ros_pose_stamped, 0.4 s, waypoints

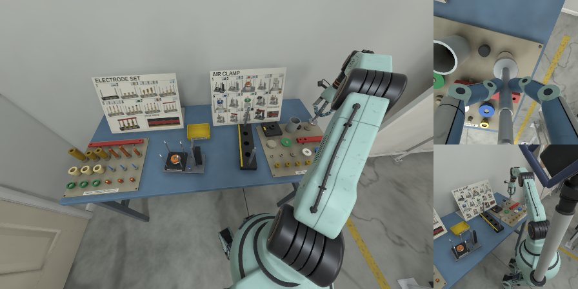R 350 -556 997, 0 0 -100, -57 -82 0, 10, tips 0 -12 146, 10 6 146, -12 7 146. Base. Head -24 54. Camera 39 180 1520, 53 -24 -81, -41 -91 0
pose: {position: {x: 0.3503, y: -0.5562, z: 0.9974}, orientation: {x: 0.955, y: -0.297, z: -0.001, w: 0.000}}
gripper: {position: 0.0096}
thumb: {thumb_x: 0.0000, thumb_y: -0.0124, thumb_z: 0.1458}
index: {index_x: 0.0103, index_y: 0.0061, index_z: 0.1460}
middle: {middle_x: -0.0122, middle_y: 0.0069, middle_z: 0.1458}
base: {forward: 0.0000, left: 0.0000, turn_left: 0.000}
head: {pan: -0.419, tilt: 0.948}

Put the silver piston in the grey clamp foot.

pose: {position: {x: 0.3437, y: -0.5268, z: 1.0660}, orientation: {x: 0.957, y: -0.289, z: 0.000, w: 0.000}}
gripper: {position: 0.0097}
thumb: {thumb_x: 0.0000, thumb_y: 0.0073, thumb_z: 0.1340}
index: {index_x: -0.0146, index_y: -0.0087, index_z: 0.1271}
middle: {middle_x: 0.0126, middle_y: -0.0070, middle_z: 0.1279}
